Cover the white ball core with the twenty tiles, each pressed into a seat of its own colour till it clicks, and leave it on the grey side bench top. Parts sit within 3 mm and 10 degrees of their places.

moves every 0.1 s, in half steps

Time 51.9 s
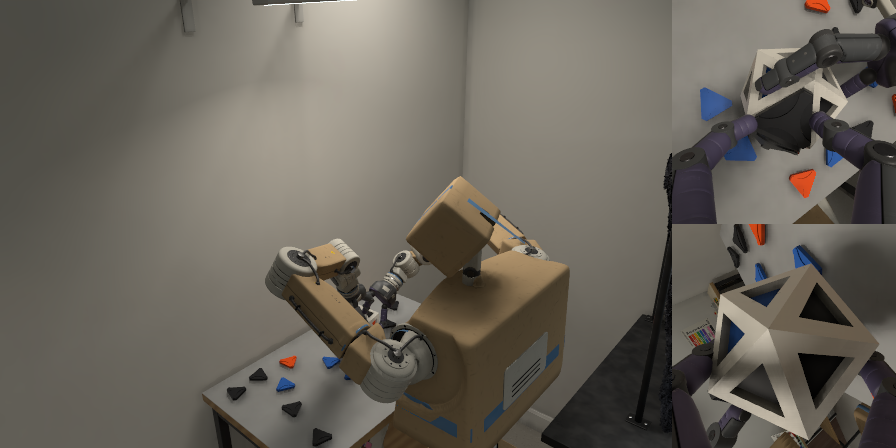C522 R507724601435553445563578500087t500450646i500553646e604658636 L503712593511586550591471529043t500529646i500470646e470634512

Rt500526499i500450490 L502502500
L500494496
L499490492
L499490494
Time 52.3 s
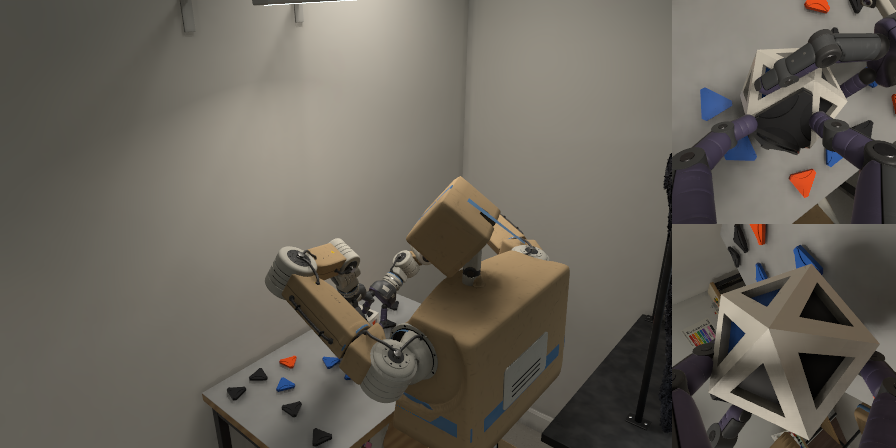C522 R507724601435552445563578500087t500450646i500553646e604658636 L503711592511586550591471529043t500529646i500470647e470634511

L500494496
hold
hold
L499494494t500495499i500507499
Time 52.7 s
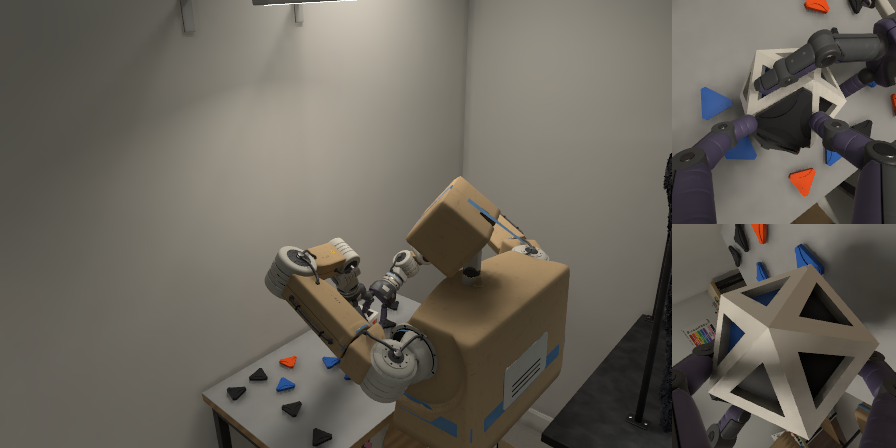C522 R507723601435552445563578500087t500450646i500553646e604658636 L503711592511586550591471529043t500529646i500470647e470633511

L497488492t500501500i500501500
L494472481t500502500i500498500
L487458468498500502500t500505500i500495500
L469444452494500503500t500511500i500489500
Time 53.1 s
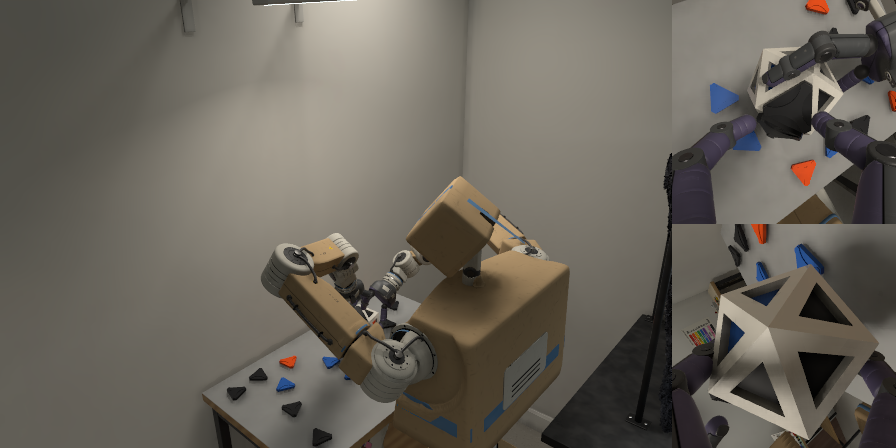C522 R507723601435552445563578500087t500450646i500553646e604658636 L501705588510586549591472530049t500533646i500467647e468630507

L450438438491500507500t500510500
L427458434489500507500
R502496498500500502500 L414488438487500507500i500497500
R506494501503496508500 L407526452487500507500
